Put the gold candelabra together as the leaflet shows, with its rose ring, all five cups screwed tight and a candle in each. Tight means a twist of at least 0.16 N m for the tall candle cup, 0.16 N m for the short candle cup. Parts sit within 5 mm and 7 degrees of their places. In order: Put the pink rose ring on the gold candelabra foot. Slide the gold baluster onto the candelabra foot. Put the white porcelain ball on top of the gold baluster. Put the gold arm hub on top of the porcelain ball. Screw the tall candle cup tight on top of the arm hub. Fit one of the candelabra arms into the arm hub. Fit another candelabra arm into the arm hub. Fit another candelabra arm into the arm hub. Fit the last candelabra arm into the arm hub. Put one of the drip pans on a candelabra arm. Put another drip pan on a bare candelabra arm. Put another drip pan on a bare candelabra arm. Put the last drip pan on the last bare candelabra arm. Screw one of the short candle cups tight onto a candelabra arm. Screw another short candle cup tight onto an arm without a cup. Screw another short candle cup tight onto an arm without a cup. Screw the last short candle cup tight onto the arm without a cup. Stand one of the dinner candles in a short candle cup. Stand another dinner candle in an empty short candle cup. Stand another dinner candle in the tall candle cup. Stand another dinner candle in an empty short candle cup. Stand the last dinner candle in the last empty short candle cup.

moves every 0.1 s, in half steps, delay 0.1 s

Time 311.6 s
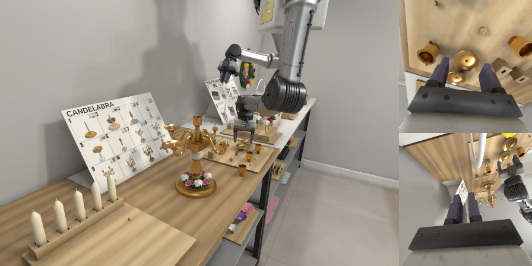C520 R533542579470582451585500448014e627514611 L553603509500600500403500525068e565532432

L497530504
L500530502
L500524500
L500516500
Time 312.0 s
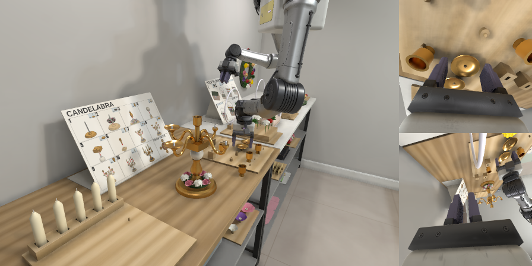C520 R533542579470582451585500448014e627514611 L552609509500600500403500525068e565532434

hold
hold
hold
hold
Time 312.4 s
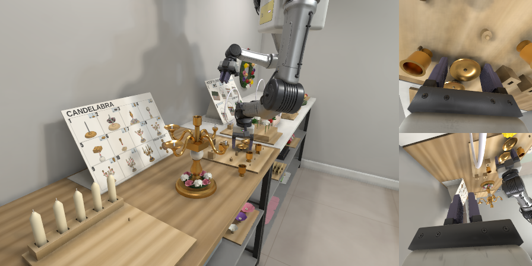C520 R533542579470582451585500448014e627514611 L552610509500600500403500525068e565532435

L500500500500500500494
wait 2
L500500500500500500494
L500500500500500500494
L500500500500500500494
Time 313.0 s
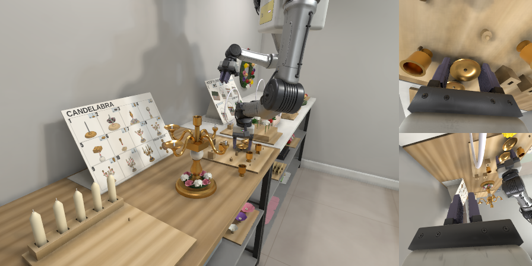C520 R533542579470582451585500448014e627514611 L552610509500600500403500525058e565532435

hold
hold
L500500500500500500494
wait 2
L500490500
L500478500
L500456500
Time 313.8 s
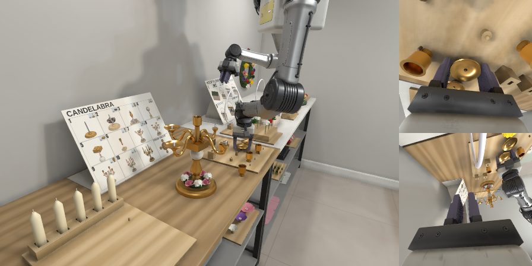C520 R533542579470582451585500448014e627514611 L552609509500600500403500525057e565532434

L498438498
L497422493
L496414485
L494412469
